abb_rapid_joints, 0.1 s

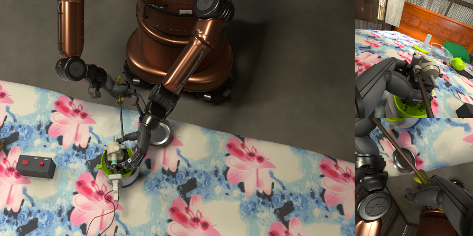R joints 9 83 9 43 15 73 58, 563 -9 169, -35 93 -9, 4 -8 -100, 0, tips 29 46 96, 17 34 55, 5 33 55, -7 29 51. L joints 10 103 35 33 -31 -20 44, 773 -6 138, 55 -76 -35, -81 -59 -1, 56, tips 12 -4 105, 17 -72 105, 3 -72 105, -10 -75 102. Torso joints 8. Camera 1172 264 1273, -44 -11 -89, -25 97 1
T_ROB_R: MoveAbsJ [9.0,83.3,9.0,43.0,14.8,73.1,58.4], vmax, fine, tool0;
T_ROB_R: g_MoveTo 0.0;
T_ROB_R: Set_thumb [28.9,46.1,96.2];
T_ROB_R: Set_index [17.2,33.6,55.1];
T_ROB_R: Set_middle [5.3,33.2,55.1];
T_ROB_R: Set_ring [-7.3,28.8,50.6];
T_ROB_L: MoveAbsJ [9.9,103.4,34.8,33.5,-31.0,-20.0,44.4], vmax, fine, tool0;
T_ROB_L: g_MoveTo 55.8;
T_ROB_L: Set_thumb [12.1,-3.5,104.6];
T_ROB_L: Set_index [17.0,-71.7,105.5];
T_ROB_L: Set_middle [3.1,-72.2,105.4];
T_ROB_L: Set_ring [-10.1,-75.0,102.0];
Set_torso [7.8];

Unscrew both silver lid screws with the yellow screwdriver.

T_ROB_R: MoveAbsJ [10.0,84.7,10.1,40.8,15.9,75.7,57.9], vmax, fine, tool0;
T_ROB_R: Set_thumb [28.8,47.9,96.1];
T_ROB_R: Set_index [18.0,36.2,50.1];
T_ROB_R: Set_middle [5.7,35.2,49.5];
T_ROB_R: Set_ring [-7.6,32.6,48.1];
T_ROB_L: MoveAbsJ [9.9,103.4,34.9,33.4,-31.0,-19.9,44.5], vmax, fine, tool0;
T_ROB_L: g_MoveTo 40.8;
T_ROB_L: Set_thumb [14.8,-36.5,99.5];
T_ROB_L: Set_index [15.8,-50.9,102.5];
T_ROB_L: Set_middle [3.7,-61.4,103.5];
T_ROB_L: Set_ring [-9.6,-70.2,102.1];
